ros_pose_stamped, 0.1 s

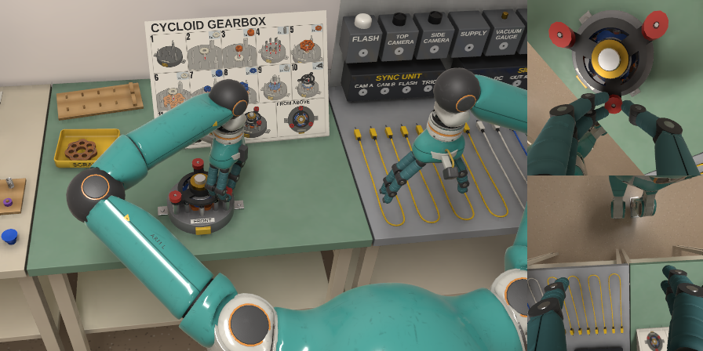R 346 -136 206, 0 0 -100, 0 100 0, 126, tips 0 -75 146, 12 74 147, -12 74 147. L 489 221 91, -3 2 -100, 80 -60 -3, 16, tips 0 17 145, 12 -16 146, -12 -16 147. Base. Camera -420 301 1081, 68 -12 -72, -13 -99 4
right_pose: {position: {x: 0.3461, y: -0.1359, z: 0.2055}, orientation: {x: 0.000, y: 1.000, z: 0.000, w: 0.000}}
right_gripper: {position: 0.1261}
right_thumb: {thumb_x: 0.0000, thumb_y: -0.0749, thumb_z: 0.1456}
right_index: {index_x: 0.0115, index_y: 0.0736, index_z: 0.1467}
right_middle: {middle_x: -0.0115, middle_y: 0.0736, middle_z: 0.1467}
left_pose: {position: {x: 0.4888, y: 0.2213, z: 0.0907}, orientation: {x: -0.896, y: -0.444, z: 0.007, w: 0.015}}
left_gripper: {position: 0.0156}
left_thumb: {thumb_x: 0.0000, thumb_y: 0.0167, thumb_z: 0.1453}
left_index: {index_x: 0.0115, index_y: -0.0165, index_z: 0.1465}
left_middle: {middle_x: -0.0115, middle_y: -0.0157, middle_z: 0.1467}
base: {forward: 0.0000, left: 0.0000, turn_left: 0.000}

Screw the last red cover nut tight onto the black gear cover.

right_pose: {position: {x: 0.3461, y: -0.1359, z: 0.2054}, orientation: {x: 0.000, y: 1.000, z: 0.000, w: 0.000}}
left_pose: {position: {x: 0.4888, y: 0.2210, z: 0.0907}, orientation: {x: -0.978, y: -0.206, z: 0.003, w: 0.016}}
left_gripper: {position: 0.0010}
left_thumb: {thumb_x: 0.0000, thumb_y: 0.0017, thumb_z: 0.1390}
left_index: {index_x: 0.0115, index_y: -0.0041, index_z: 0.1416}
left_middle: {middle_x: -0.0115, middle_y: -0.0025, middle_z: 0.1418}
